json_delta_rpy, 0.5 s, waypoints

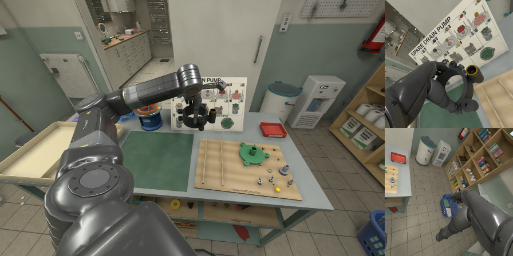R 376 -332 448, 0 0 -100, 100 0 0, 96, tips 15 -12 123, 21 106 124, 4 106 125, -13 107 122, -28 104 102. L 440 425 202, 2 2 -100, -74 -67 -2, 96, tips 14 15 122, 22 -109 122, 4 -109 124, -13 -105 122, -27 -100 105. Base. Head 45 40. Camera 63 61 565, 52 54 -66, 71 -71 -2

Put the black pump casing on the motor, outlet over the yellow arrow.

{"right": {"position": {"x": -0.4, "y": 0.0, "z": 0.2}, "rotation": {"roll": -0.1, "pitch": 0.0, "yaw": 0.0}}, "left": {"position": {"x": -28.5, "y": 122.2, "z": 36.7}, "rotation": {"roll": 0.1, "pitch": -0.2, "yaw": 1.0}, "grip": 0.98, "thumb": {"thumb_x": 0.0, "thumb_y": -29.0, "thumb_z": 5.0}, "index": {"index_x": -1.1, "index_y": 17.3, "index_z": 4.5}, "middle": {"middle_x": -0.2, "middle_y": 11.3, "middle_z": 1.3}, "ring": {"ring_x": 2.0, "ring_y": 5.0, "ring_z": 1.0}, "little": {"little_x": -0.6, "little_y": -2.7, "little_z": -1.8}}}
